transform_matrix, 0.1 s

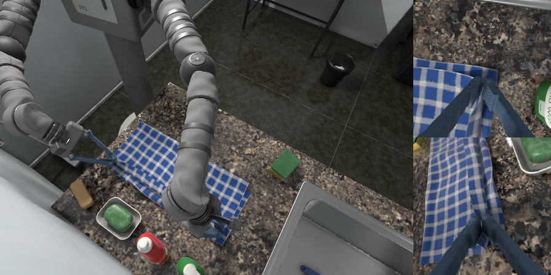R 553 287 50, -10 73 -67, 92 -19 -35, 2. L 631 682 48, 1 36 -93, 98 -21 -7, 2. Camera 744 660 774, -46 -14 -87, -36 93 4
right matrix: 0.390 0.915 -0.104 0.553 0.651 -0.193 0.734 0.287 0.652 -0.354 -0.671 0.050; gripper: 0.002
left matrix: 0.218 0.976 0.012 0.631 0.908 -0.207 0.364 0.682 0.358 -0.068 -0.931 0.048; gripper: 0.002

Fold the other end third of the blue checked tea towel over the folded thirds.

right matrix: 0.389 0.915 -0.105 0.553 0.651 -0.193 0.734 0.287 0.651 -0.354 -0.671 0.050; gripper: 0.000
left gripper: 0.000
